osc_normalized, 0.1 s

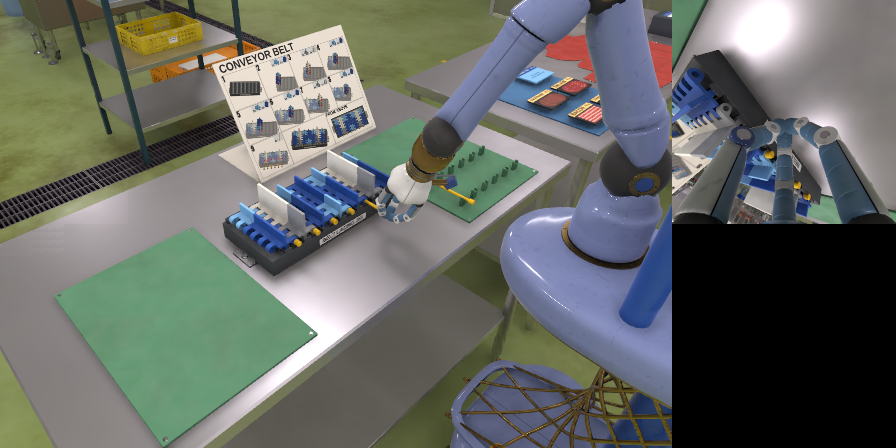R 428 213 47, 42 0 -91, -45 87 -21, 0, tips 0 -5 147, 5 4 147, -5 4 147. Base. Camera -133 914 725, 56 -54 -62, -69 -72 0

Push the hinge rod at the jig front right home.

[0.009, 0.002, 0.001, 0.000, 0.000, 0.000, 0.58, 0.000, 0.000, 0.000, 0.000, 0.000, 0.000, 0.000, 0.000, 0.000, 0.000, 0.000, 0.000]
